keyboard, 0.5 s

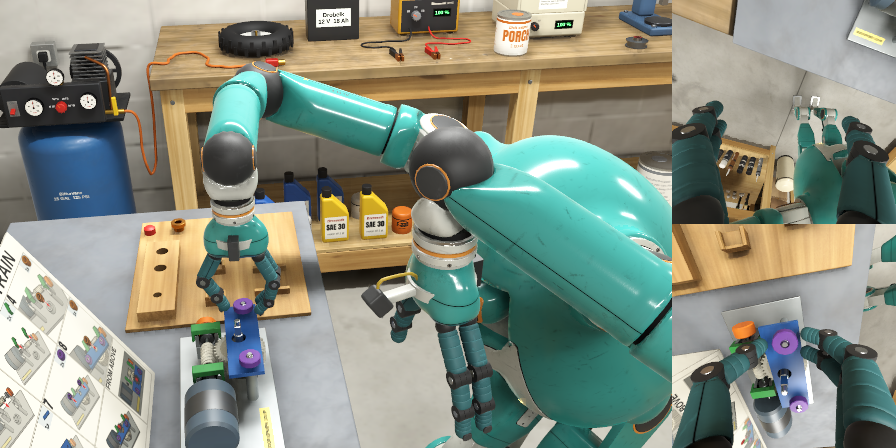R -144 648 868, 0 100 0, 100 0 5, 36, tips 0 -27 145, 12 26 146, -12 26 146. L 98 514 565, 0 100 0, -41 0 91, 126, tips 0 75 145, 12 -74 147, -12 -74 147. Base. Camera 742, 0 51 86, 100 1 0

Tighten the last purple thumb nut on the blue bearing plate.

R> d1 s1 q58 x9 thumb 0 5 0 index 0 -4 0 middle 0 -3 0
